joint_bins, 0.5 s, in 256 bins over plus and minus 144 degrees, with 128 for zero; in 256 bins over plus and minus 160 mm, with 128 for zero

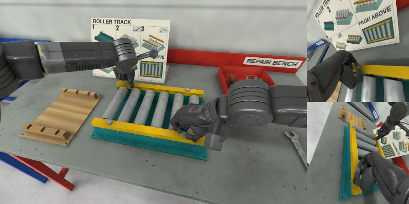R joints 115 37 -105 122 81 -45 29, 417 -14 68, -1 0 -100, 47 88 0, 4, tips 18 33 106, 18 60 108, 7 43 67, -10 40 60, -21 39 54. L joints 117 35 -114 87 67 -74 89, 637 234 68, 0 0 -100, -85 -52 0, 4, tips 19 -33 106, 18 -60 108, 7 -44 67, -10 -40 59, -21 -40 54. Torso joints 185. Base. Camera 160 19 462, 69 16 -71, 20 -98 -3

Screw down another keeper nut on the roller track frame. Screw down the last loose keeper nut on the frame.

128 122 129 133 112 108 171 0 128 129 128 128 128 128 128 128 126 128 129 126 128 129 126 126 135 131 128 135 145 93 0 128 128 128 128 128 128 128 127 125 128 127 126 128 127 127 129 128 128 128
